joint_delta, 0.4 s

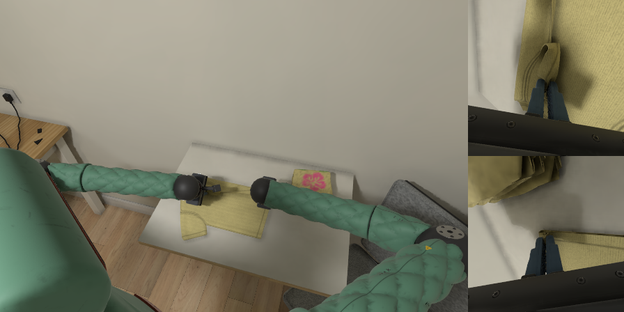R joints 76 40 -105 113 33 -66 -5, 752 -93 25, 57 6 -82, -82 -9 -57, 4. L joints 52 46 -81 123 23 -83 -6, 678 149 25, 57 6 -82, -81 -9 -57, 8. Torso joints 705. Base. Camera 47 -284 1017, 62 29 -73, 38 -92 -4

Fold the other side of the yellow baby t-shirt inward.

R502499502497502500497519 L504498503495507502495517 B500500500
